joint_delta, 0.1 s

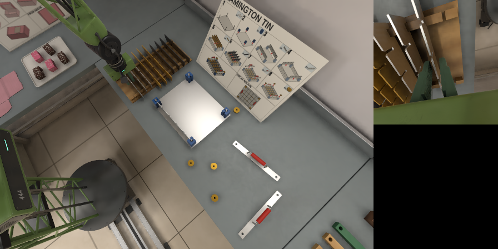R joints -16 47 124 1 9 -80, 691 180 879, 0 0 -100, -100 -8 0, 17. Torso joints 755. Base. Camera 707 -361 1556, 12 30 -95, 83 -56 -7

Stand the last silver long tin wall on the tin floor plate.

R500500500501500499483 B500500500
